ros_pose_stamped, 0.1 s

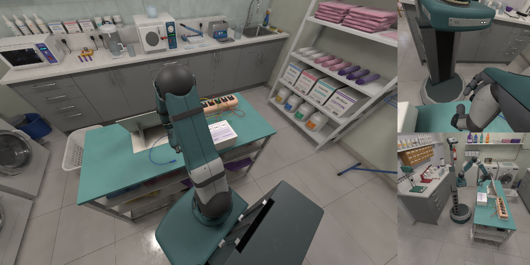R 385 -130 145, -19 -41 -89, -57 78 -24, 12, tips 17 28 106, 17 67 108, 7 43 74. Base. Head -44 50. Camera -5 120 815, 46 -44 -77, -69 -72 0
pose: {position: {x: 0.3849, y: -0.1296, z: 0.1453}, orientation: {x: 0.277, y: -0.932, z: 0.176, w: 0.154}}
gripper: {position: 0.0124}
thumb: {thumb_x: 0.0171, thumb_y: 0.0275, thumb_z: 0.1061}
index: {index_x: 0.0175, index_y: 0.0665, index_z: 0.1079}
middle: {middle_x: 0.0066, middle_y: 0.0433, middle_z: 0.0740}
base: {forward: 0.0000, left: 0.0000, turn_left: 0.000}
head: {pan: -0.761, tilt: 0.881}

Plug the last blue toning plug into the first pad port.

pose: {position: {x: 0.3966, y: -0.0908, z: 0.1224}, orientation: {x: 0.442, y: -0.882, z: 0.121, w: 0.110}}
thumb: {thumb_x: 0.0171, thumb_y: 0.0273, thumb_z: 0.1061}
index: {index_x: 0.0170, index_y: 0.0661, index_z: 0.1079}
middle: {middle_x: 0.0066, middle_y: 0.0437, middle_z: 0.0735}
base: {forward: -0.0001, left: 0.0000, turn_left: 0.000}
